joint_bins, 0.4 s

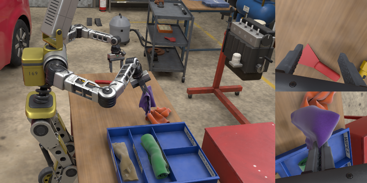R joints 80 41 -70 101 62 -89 -35, 544 -178 235, 46 0 -89, 89 0 46, 4. L joints 84 63 -88 98 94 -80 -41, 458 294 153, 4 -17 -99, -97 -26 0, 70. Torso joints 434. Base. Camera 67 -1705 1130, 24 84 -49, 97 -23 7

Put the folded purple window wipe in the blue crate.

127 141 133 113 128 142 101 0 128 128 128 128 128 128 128 161 128 128 128 128
